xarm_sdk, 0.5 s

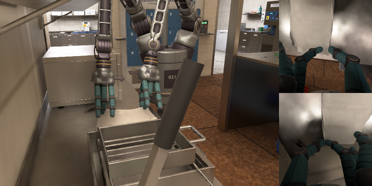R 455 -575 35, 21 -12 -97, 98 2 21, 0, tips 0 -20 233, 37 124 232, 0 8 235, -37 124 232. L 468 -331 40, 21 -24 -95, -98 -2 -21, 22, tips 0 27 232, 37 -164 207, 0 -24 235, -37 -160 210. Camera 1651 -697 525, -91 26 -32, 28 96 -1
right.set_servo_cartesian([455.3, -574.6, 34.9, 168.1, 6.9, 89.6])
right.set_gripper_position(0)
right.move_thumb(0.0, -19.7, 232.7)
right.move_index(36.8, 124.4, 231.8)
right.move_middle(0.0, 8.2, 235.2)
right.move_ring(-36.8, 124.3, 232.5)
left.set_servo_cartesian([468.4, -330.9, 39.5, -167.7, -13.9, -91.6])
left.set_gripper_position(92)
left.move_thumb(0.0, 26.6, 232.1)
left.move_index(36.8, -164.4, 206.6)
left.move_middle(0.0, -23.6, 234.8)
left.move_ring(-36.8, -160.5, 210.1)

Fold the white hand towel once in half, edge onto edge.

right.set_servo_cartesian([455.4, -574.7, 35.1, 168.1, 6.9, 89.6])
right.move_thumb(0.0, 1.4, 223.7)
right.move_index(36.9, 124.1, 231.9)
right.move_middle(0.0, -21.6, 219.6)
right.move_ring(-36.9, 124.7, 232.3)
left.set_servo_cartesian([504.1, -322.8, 74.5, -171.6, -12.3, -96.7])
left.set_gripper_position(179)
left.move_thumb(0.0, 36.9, 232.1)
left.move_index(36.9, -164.3, 206.7)
left.move_middle(0.0, -33.9, 234.7)
left.move_ring(-36.9, -165.1, 205.6)
